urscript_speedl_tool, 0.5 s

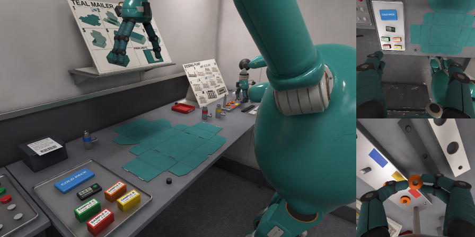R 407 416 1292, 1 100 0, 27 -1 -96, 22, tips 0 -22 129, 12 18 131, -12 16 131. L -109 63 623, -1 100 0, 62 1 78, 126, tips 0 75 145, 12 -74 147, -12 -74 147. Base. Camera 461, 0 38 92, 100 0 0

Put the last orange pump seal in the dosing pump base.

speedl(in_tool([0.042, -0.180, -0.012, 0.00, 0.00, 0.12]), a=5) # right
rq_move(241) # right
set_thumb([0.000, 0.000, 0.000]) # right
set_index([0.000, 0.000, 0.000]) # right
set_middle([0.000, 0.000, 0.000]) # right
speedl(in_tool([0.000, 0.000, 0.000, 0.00, 0.00, 0.00]), a=5) # left
rq_move(0) # left
set_thumb([0.000, 0.000, 0.000]) # left
set_index([0.000, 0.000, 0.000]) # left
set_middle([0.000, 0.000, 0.000]) # left
set_base([0.000, 0.000, 0.000])
